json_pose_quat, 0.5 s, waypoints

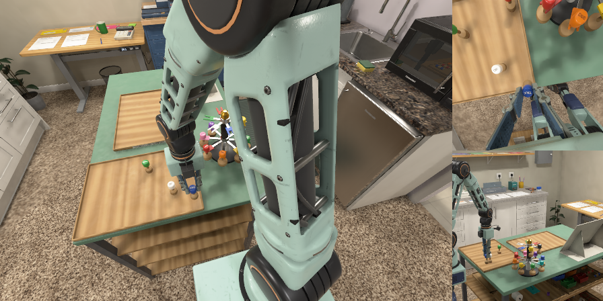R 346 137 120, 0 0 -100, 5 -100 0, 25. Base. Head -15 50. Camera -5 115 703, 62 -17 -77, -26 -97 0
{"arm": {"position": [0.346, 0.137, 0.120], "rotation": [0.001, -1.000, -0.027, 0.000], "gripper": 0.025}, "base": [0.000, 0.000, 0.000], "head": [-0.261, 0.872]}

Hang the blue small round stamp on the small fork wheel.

{"arm": {"position": [0.374, 0.073, 0.181], "rotation": [0.001, -1.000, -0.027, 0.001], "gripper": 0.021}, "head": [-0.260, 0.871]}
